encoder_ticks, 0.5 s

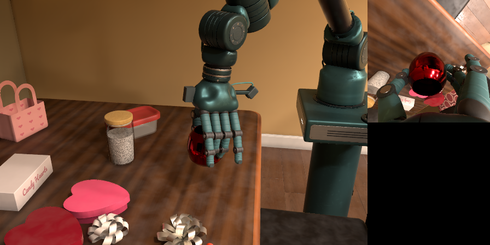R joints -57 43 77 5 51 -72, 415 580 134, 11 8 -99, -58 81 0, 75, tips 0 -51 144, 35 81 144, 12 43 147, -12 43 147, -35 83 143. Camera 316 1294 508, 19 -89 -41, -98 -20 -2
1396,2543,2929,2101,2633,1229,75,0,-51,144,35,81,144,12,43,147,-12,43,147,-35,83,143

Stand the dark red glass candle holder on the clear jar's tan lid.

1498,2552,2804,2090,2745,1131,60,0,-29,143,35,79,145,12,25,145,-12,25,145,-35,78,145
